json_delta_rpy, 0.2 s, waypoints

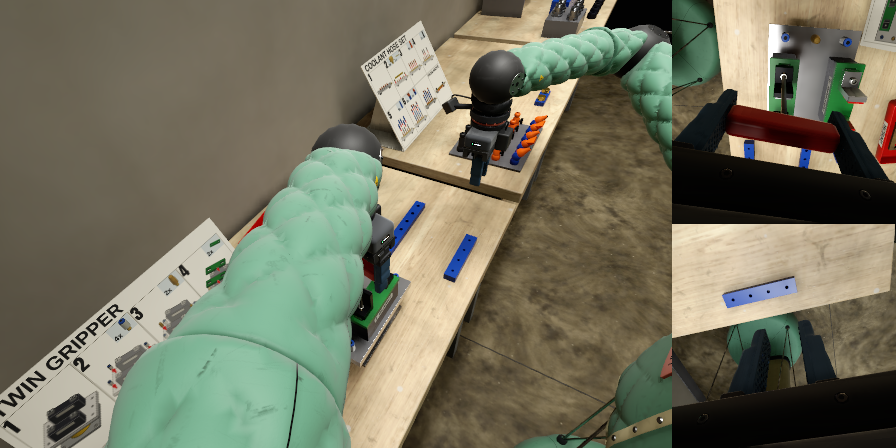R 524 -270 219, -1 1 -100, -1 -100 -1, 28. L 600 95 261, 1 0 -100, 99 -17 1, 83. Base. Camera 376 408 738, 45 -56 -70, -83 -54 -11

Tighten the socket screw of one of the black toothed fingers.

{"right": {"position": {"x": 0.1, "y": -0.2, "z": -0.1}, "rotation": {"roll": 0.1, "pitch": 0.0, "yaw": 0.0}}, "left": {"position": {"x": -0.5, "y": -0.2, "z": -2.2}, "rotation": {"roll": 0.0, "pitch": 0.1, "yaw": 0.0}, "grip": 0.55}}
